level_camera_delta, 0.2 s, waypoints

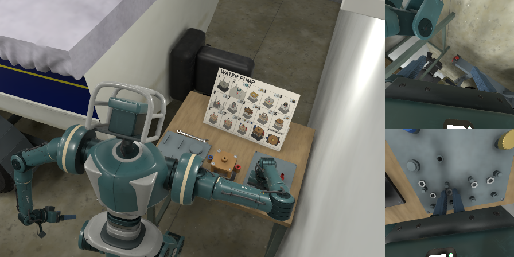R 377 1462 1005, 0 100 0, 93 0 -37, 14. L -522 1726 1025, 61 64 46, -79 46 41, 110. Base. Camera 2283, 4 72 69, 100 -6 0

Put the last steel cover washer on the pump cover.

R500499499500500500497 L500501500 B500501500
